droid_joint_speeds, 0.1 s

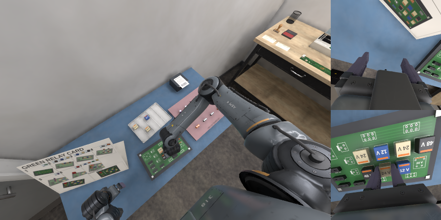R joints 64 27 -120 109 -56 -35 -9, 262 -122 897, 0 0 -100, -5 -100 0, 30. L joints -27 5 -5 124 14 -98 2, 276 250 960, 0 0 -100, 17 -99 0, 94. Torso joints 627. Base. Camera 209 -38 1739, 34 -27 -90, -61 -79 0

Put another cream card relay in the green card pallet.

[0.01, 0.01, 0.00, 0.01, -0.01, 0.00, 0.00, 0.52, 0.00, 0.00, 0.00, 0.00, 0.00, 0.00, 0.00, 0.00, 0.000, 0.000, 0.000, 0.00]
